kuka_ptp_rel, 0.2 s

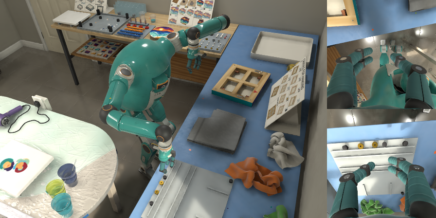R joints 90 83 -60 74 -85 93 91, 553 -459 933, 0 1 -100, -23 97 1, 29, tips 0 -24 146, 12 23 147, -12 23 147. L joints 122 71 -57 136 -56 97 7, 293 137 1052, 0 1 -100, -1 -100 -1, 40, tips 0 29 146, 12 -28 147, -12 -28 147. Torso joints 415. Base. Camera 1103 -1051 2027, -50 55 -67, 78 63 -7

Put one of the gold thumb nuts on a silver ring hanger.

R: PTP_REL {A1 -2.02, A2 0.83, A3 0.02, A4 -3.43, A5 0.04, A6 -0.86, A7 -16.16}
L: GRIP(40.4)
